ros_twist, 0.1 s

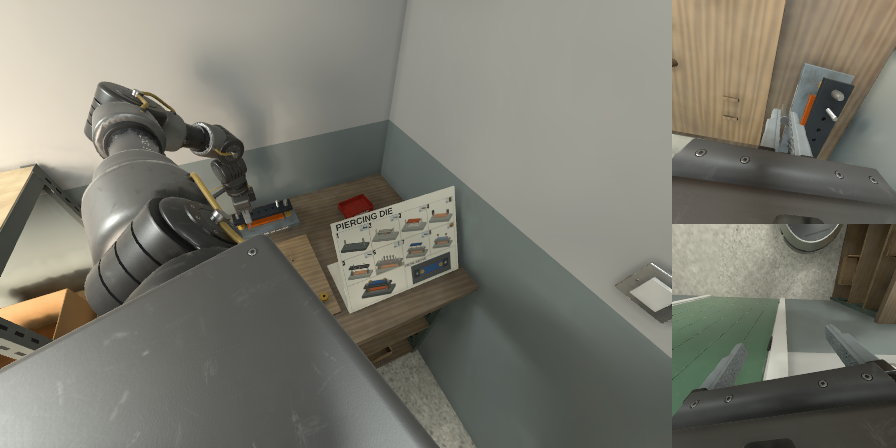R 512 -342 438, 0 0 -100, 0 100 0, 110. L 251 738 147, 1 0 -100, 25 97 0, 11. Base. Head 52 48. Camera 99 62 804, 42 53 -74, 78 -62 0

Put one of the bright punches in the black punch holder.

right_twist: {linear: {x: 0.000, y: 0.000, z: 0.000}, angular: {x: 0.00, y: 0.00, z: 0.00}}
right_gripper: {position: 0.110}
left_twist: {linear: {x: 0.090, y: 0.177, z: 0.023}, angular: {x: 0.00, y: 0.00, z: 0.00}}
left_gripper: {position: 0.000}
cmd_vel: {linear: {x: 0.000, y: 0.000}, angular: {z: 0.00}}
head: {pan: 0.00, tilt: 0.00}
